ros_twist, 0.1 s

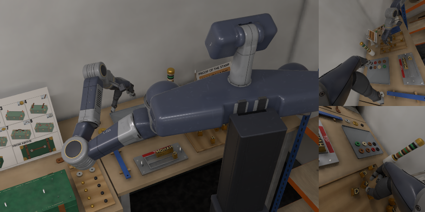R 473 -49 862, 0 0 -100, 72 69 0, 11, tips 15 28 125, 15 65 125, 6 43 74, -10 40 66, -21 39 60. L 403 301 1106, 0 0 -100, -63 78 0, 96, tips 15 12 123, 21 -106 124, 4 -106 125, -13 -107 122, -28 -104 102. Base. Camera -804 438 2147, 73 -17 -66, -23 -97 0

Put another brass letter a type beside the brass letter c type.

right_twist: {linear: {x: 0.004, y: 0.009, z: -0.058}, angular: {x: 0.00, y: 0.00, z: 0.00}}
right_gripper: {position: 0.011}
right_thumb: {thumb_x: 0.000, thumb_y: 0.000, thumb_z: 0.000}
right_index: {index_x: 0.000, index_y: 0.000, index_z: 0.000}
right_middle: {middle_x: 0.000, middle_y: 0.000, middle_z: 0.000}
right_ring: {ring_x: 0.000, ring_y: 0.000, ring_z: 0.000}
right_little: {little_x: 0.000, little_y: 0.000, little_z: 0.000}
left_twist: {linear: {x: 0.000, y: 0.000, z: 0.000}, angular: {x: 0.00, y: 0.00, z: 0.00}}
left_gripper: {position: 0.096}
left_thumb: {thumb_x: 0.000, thumb_y: 0.000, thumb_z: 0.000}
left_index: {index_x: 0.000, index_y: 0.000, index_z: 0.000}
left_middle: {middle_x: 0.000, middle_y: 0.000, middle_z: 0.000}
left_ring: {ring_x: 0.000, ring_y: 0.000, ring_z: 0.000}
left_little: {little_x: 0.000, little_y: 0.000, little_z: 0.000}
cmd_vel: {linear: {x: 0.000, y: 0.000}, angular: {z: 0.00}}
